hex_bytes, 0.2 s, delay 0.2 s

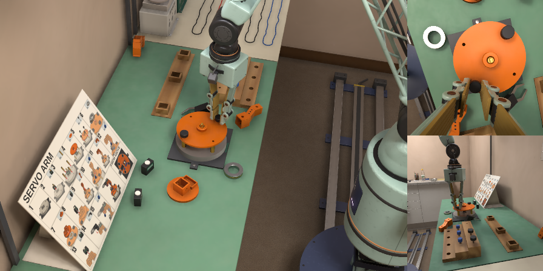R 95 1234 1337, -1 100 2, -82 -1 57, 24. Base. Camera 1339, 3 71 71, 100 -4 0

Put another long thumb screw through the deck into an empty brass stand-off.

8008008008057F0BDAEAE800800800
